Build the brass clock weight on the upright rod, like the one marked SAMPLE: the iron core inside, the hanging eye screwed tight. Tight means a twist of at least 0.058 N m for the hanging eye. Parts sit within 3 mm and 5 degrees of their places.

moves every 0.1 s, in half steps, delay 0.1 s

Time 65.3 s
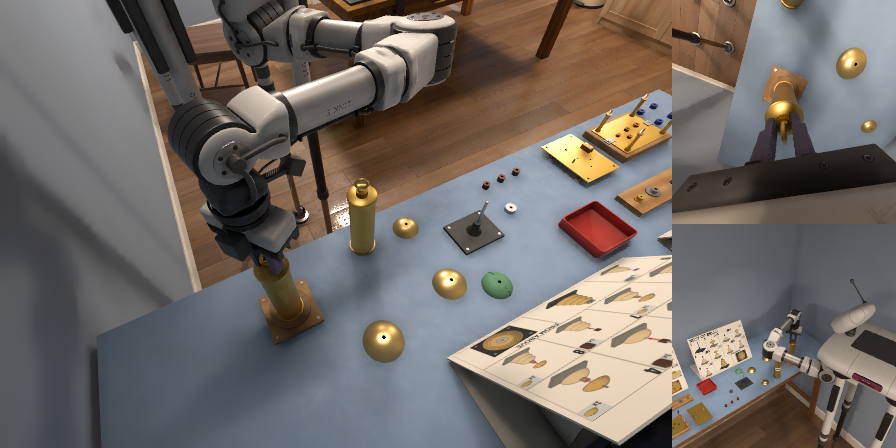C554 R466613315500600499585500448021e527569381

hold
hold
R500500500
hold
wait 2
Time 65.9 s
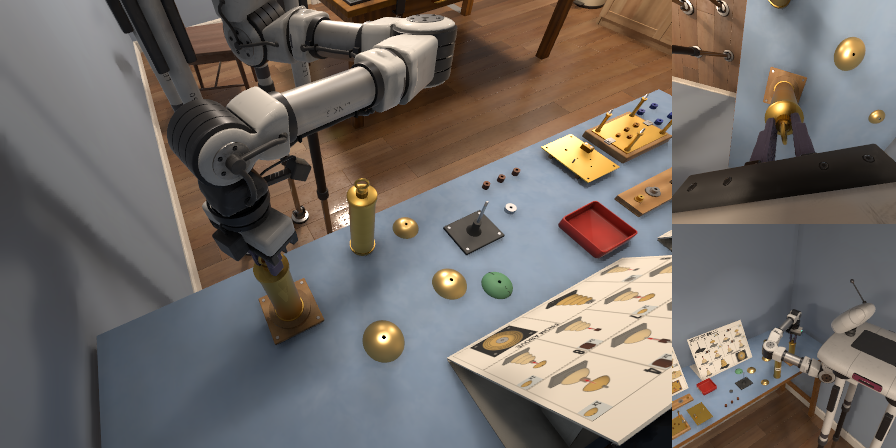C554 R466613315500600499582500443021e527570381

R500500500500500500514
hold
hold
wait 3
R500502500500484500500
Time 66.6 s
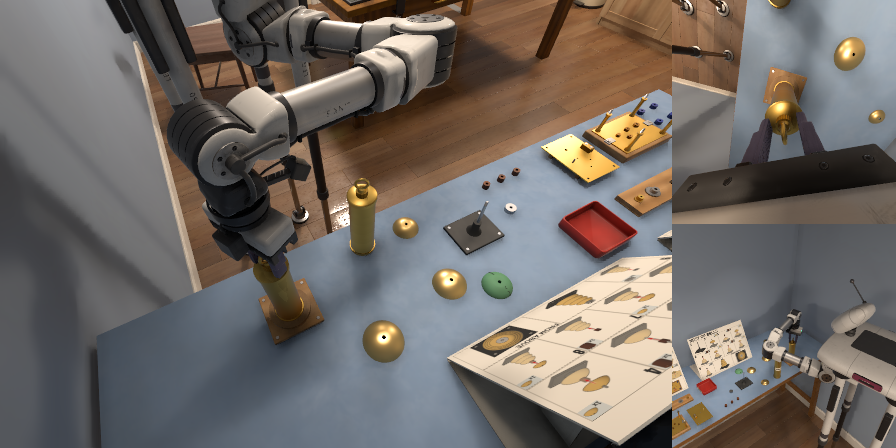C554 R466613315500600499582500443035e527570381

R502502500500446500500
R502502500500408500500
R500500500500390500500
R500500500500388500500
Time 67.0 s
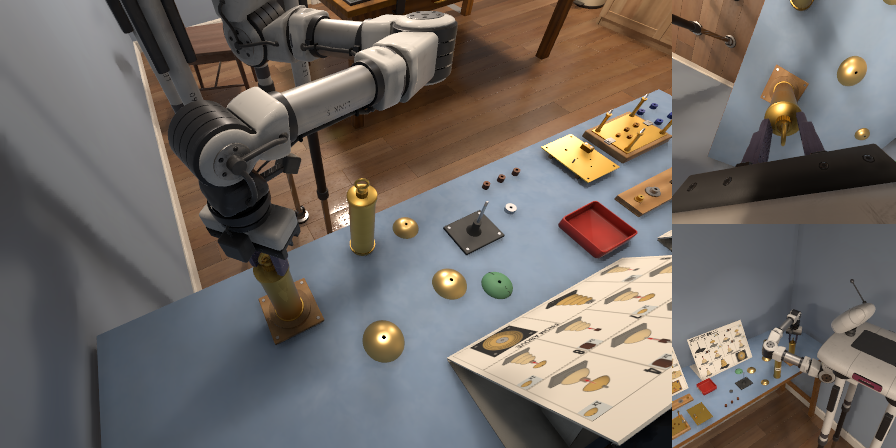C554 R466613315500600499596500472035e527568381

R500498500502388500500
R500498498500388500500
R500498498500388500500
R500500500500388500500
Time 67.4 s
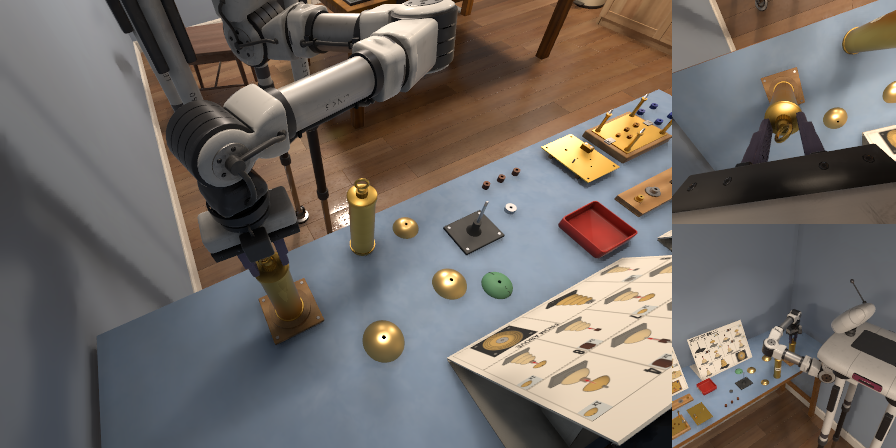C554 R466613315500600500588500547035e526564381

R500498500500388502500
R500500500500388500500
R500500502500388500500
R500500500500388500500
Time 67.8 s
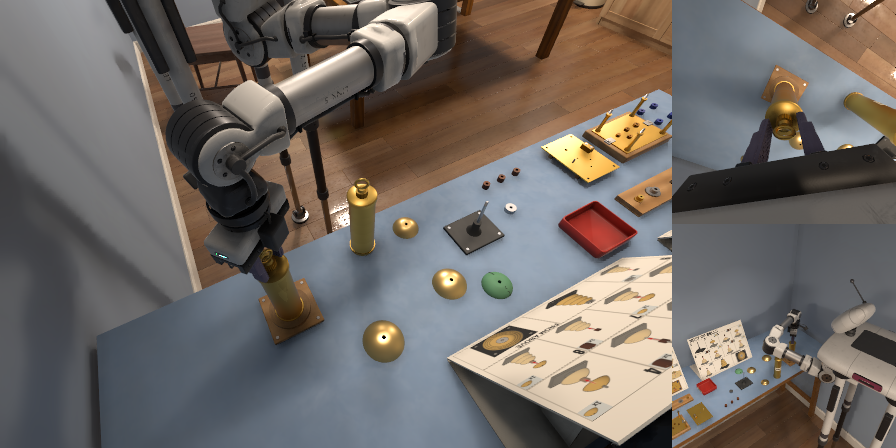C554 R466613314500600500530500595035e526559383

R502500500500388500500
R500500500500388500500
R500500502500388500500
R500500502500388500500
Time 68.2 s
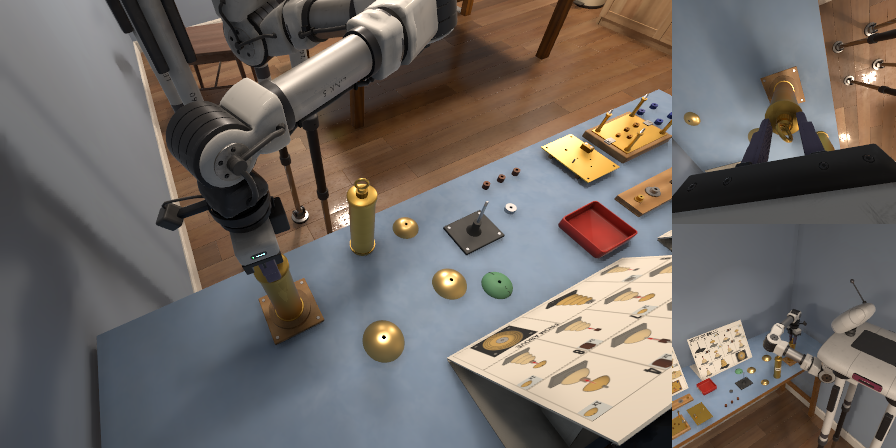C554 R467613314500600501455500589035e525554384

R500500500500388500500e500492504
R500500498498388500500e502506500
R500500498500388500500
R500500500500388500500e502508498
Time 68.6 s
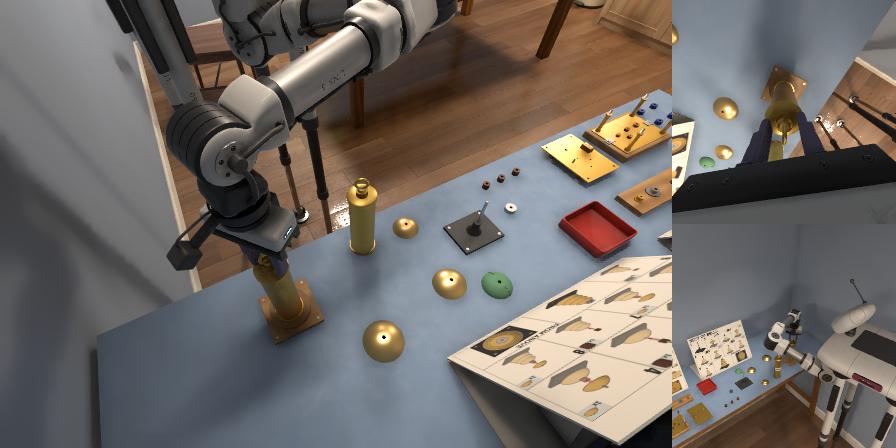C554 R467613315500600500405500533035e524552384

R500498500500388500500e502506498
R500502502500388500500
R502500500500388500500e500500500
R500500500500388500500e502504500
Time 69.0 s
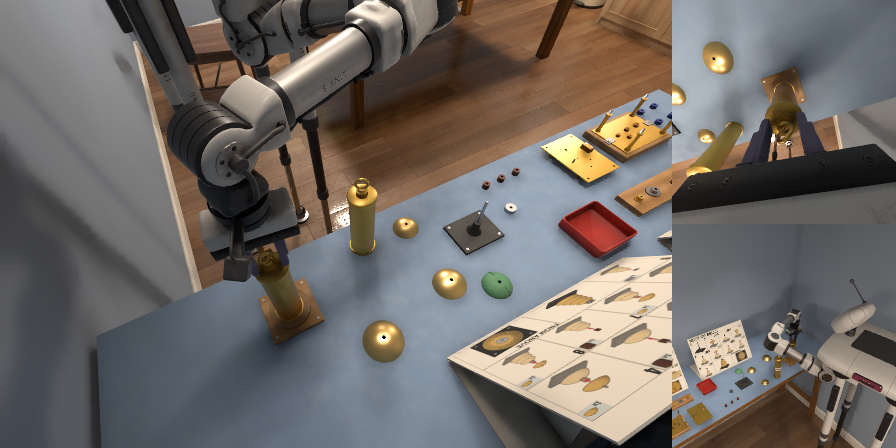C554 R467613315500600500410500457035e524551384

R500500500500388500500
R500500500500388500500e500500500
R498500502500388500500e500506498
R498502500500388500500
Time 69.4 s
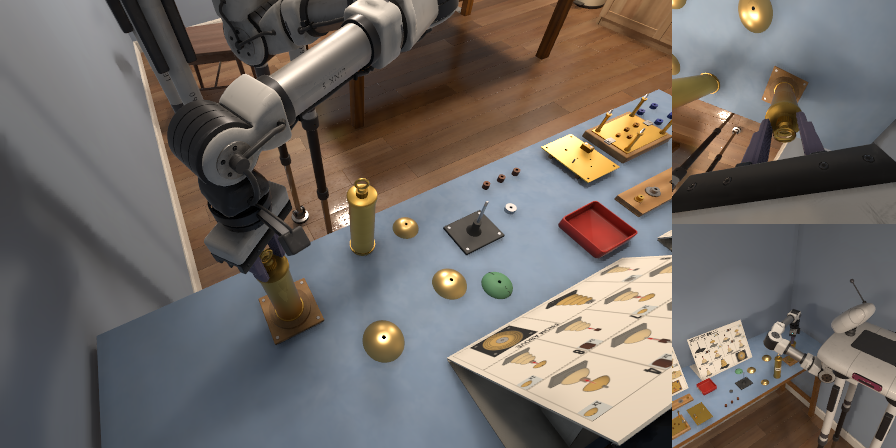C554 R467613315499600500474500403035e525552384

R500500498500388500500
R500498500500404500500
R500500500500444500500
R500500500500480500500
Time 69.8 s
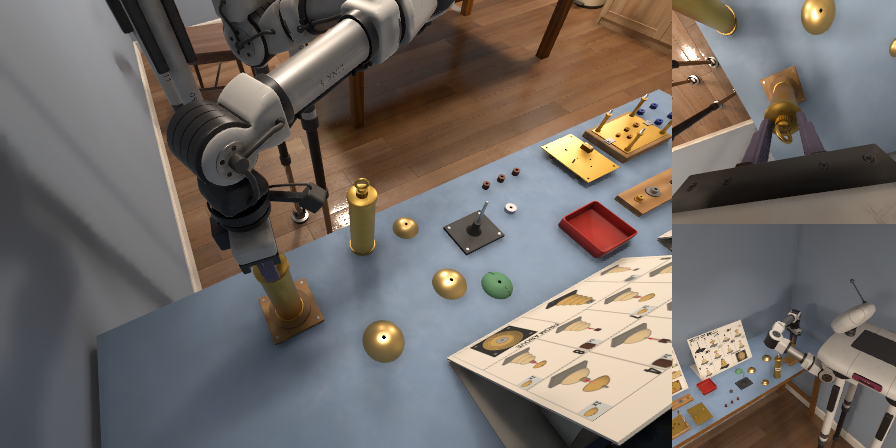C554 R467613315500600499537500407035e523547385

hold
R500500500500500500476
hold
R500500500
hold
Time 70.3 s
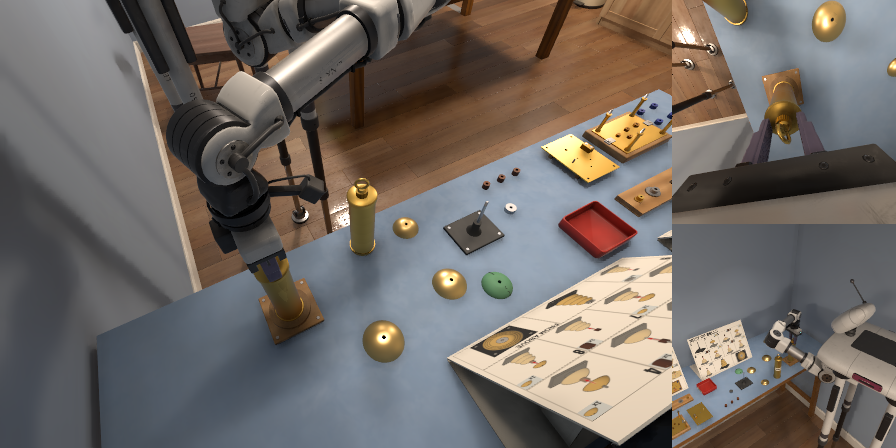C554 R466613315500600499546500411035e523547385

hold
hold
R500500500500518500500
R500500500500560500500
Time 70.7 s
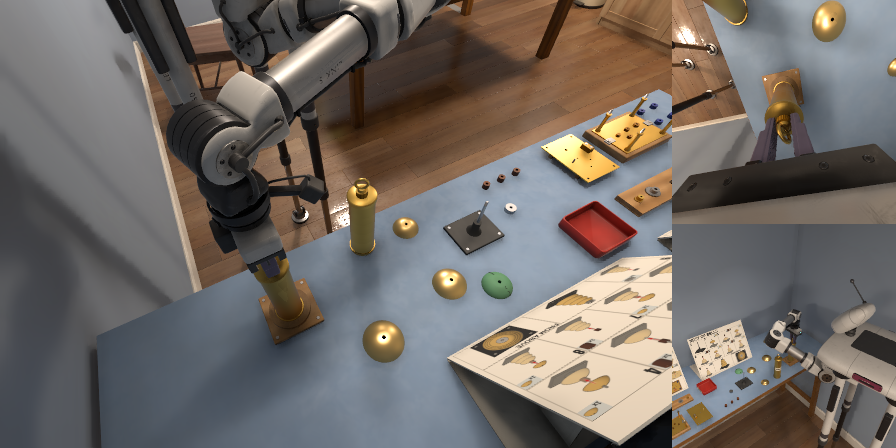C554 R466613315500600499545500411020e523547385

R500500500500598500500e511536493
R500500500500616500500
R500500500500618500500
R500500500500620500500
